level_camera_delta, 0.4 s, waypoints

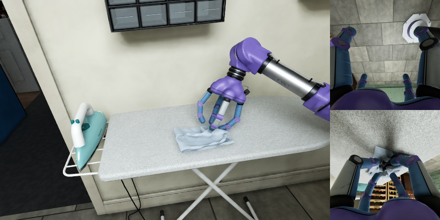R 149 433 591, -41 89 -22, -18 -31 -93, 52, tips 0 -36 179, 36 0 179, 0 36 179, -36 0 179. L -191 277 -96, 0 100 0, 65 0 76, 195, tips 0 110 179, 110 0 179, 0 -110 179, -110 0 179. Camera 1357, -4 52 85, 100 7 0

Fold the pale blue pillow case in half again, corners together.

R504490504500500500501t500499500i501500500m500500500r500500500
